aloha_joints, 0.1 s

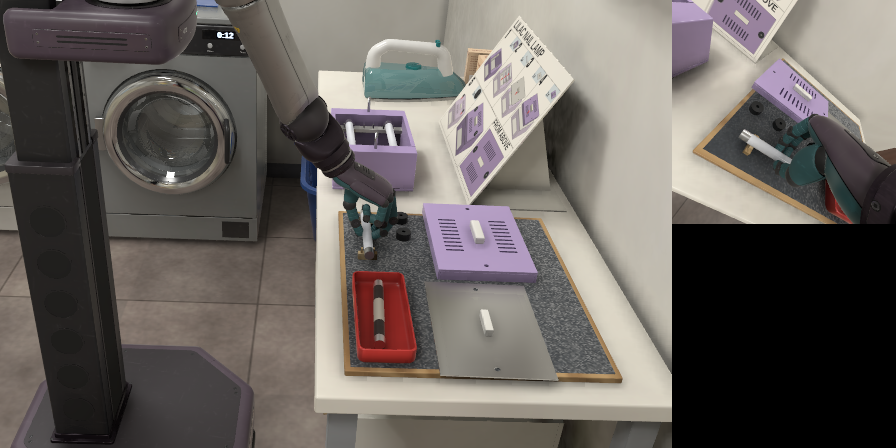R joints 59 77 30 108 -5 -25 -53, 470 -160 36, 0 0 -100, 100 1 0, 10, tips 15 34 124, 23 59 126, 6 59 125, -10 40 63, -21 39 57. Torso joints 877. Base. Camera 369 -1260 685, 4 86 -50, 100 -1 5
[1.035, 1.347, 0.515, 1.879, -0.093, -0.428, -0.920, 0.10, 0.015, 0.034, 0.124, 0.023, 0.059, 0.126, 0.006, 0.059, 0.125, -0.010, 0.040, 0.063, -0.021, 0.039, 0.057, 0.877, 0.000, 0.000, 0.000]

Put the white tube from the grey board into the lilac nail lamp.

[1.034, 1.328, 0.518, 1.891, -0.084, -0.424, -0.917, 0.00, 0.019, 0.064, 0.111, 0.021, 0.044, 0.120, 0.005, 0.047, 0.119, -0.010, 0.041, 0.061, -0.020, 0.040, 0.055, 0.877, 0.000, 0.000, 0.000]
